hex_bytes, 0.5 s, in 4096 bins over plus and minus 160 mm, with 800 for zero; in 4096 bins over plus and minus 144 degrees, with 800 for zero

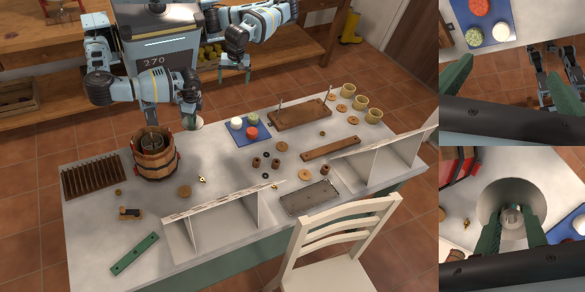R -87 908 876, 1 100 0, 26 0 97, 30. L 82 797 999, 0 100 0, -100 0 5, 100. Base. Camera 1094, 2 78 63, 100 -3 0

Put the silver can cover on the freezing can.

B434E24D77FF806785FF4800800800800800800181800800800
